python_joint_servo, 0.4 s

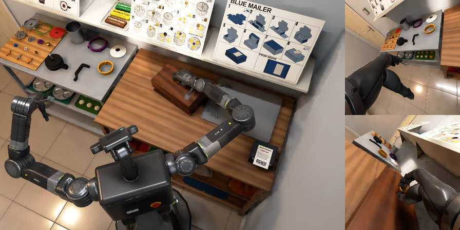R joints -47 108 38 99 139 -11 -49, 572 -354 143, 43 17 -89, 75 49 45, 17, tips 15 31 124, 23 61 125, 5 63 125, -10 42 56, -22 42 51. L joints 85 52 -29 104 66 -115 32, 480 327 329, -1 0 -100, -100 0 1, 96, tips 15 12 123, 21 -106 124, 4 -106 125, -13 -107 122, -28 -104 102. Torso joints 228. Base. Camera -359 -88 1471, 48 -11 -87, -28 -96 -3
right.servo_j([-0.817, 1.882, 0.659, 1.724, 2.420, -0.193, -0.847])
right.gripper.move(0.017)
right.move_thumb(0.015, 0.031, 0.124)
right.move_index(0.023, 0.061, 0.125)
right.move_middle(0.005, 0.063, 0.125)
right.move_ring(-0.010, 0.042, 0.056)
right.move_little(-0.022, 0.042, 0.051)
left.servo_j([1.487, 0.904, -0.500, 1.821, 1.160, -2.003, 0.560])
left.gripper.move(0.096)
left.move_thumb(0.015, 0.012, 0.123)
left.move_index(0.021, -0.106, 0.124)
left.move_middle(0.004, -0.106, 0.125)
left.move_ring(-0.013, -0.107, 0.122)
left.move_little(-0.028, -0.104, 0.102)
torso.move(0.228)
base.move(0.000, 0.000, 0.000)

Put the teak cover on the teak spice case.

right.servo_j([-0.859, 1.860, 0.701, 1.713, 2.430, -0.209, -0.885])
right.gripper.move(0.001)
right.move_thumb(0.017, 0.056, 0.115)
right.move_index(0.022, 0.050, 0.121)
right.move_middle(0.006, 0.051, 0.119)
right.move_ring(-0.010, 0.043, 0.056)
right.move_little(-0.021, 0.041, 0.051)
left.servo_j([1.486, 0.905, -0.499, 1.822, 1.160, -2.003, 0.561])
